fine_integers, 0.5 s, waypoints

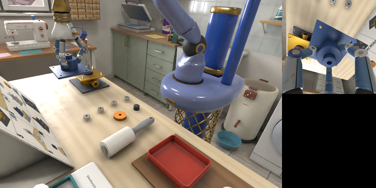R 574 -235 178, 0 -1 -100, 99 -12 0, 57, tips 0 -35 145, 32 19 146, -32 19 146. Base. Camera 801 448 410, -60 -64 -48, -75 65 6
57410,-23532,17850,23475,20864,-107,5718,0,-3502,14544,3181,1925,14599,-3242,1898,14624,0,0,0

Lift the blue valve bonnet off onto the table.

62059,-19275,9019,23443,20847,-34,4251,0,-974,13557,-316,215,12898,357,191,12923,11,-3,2
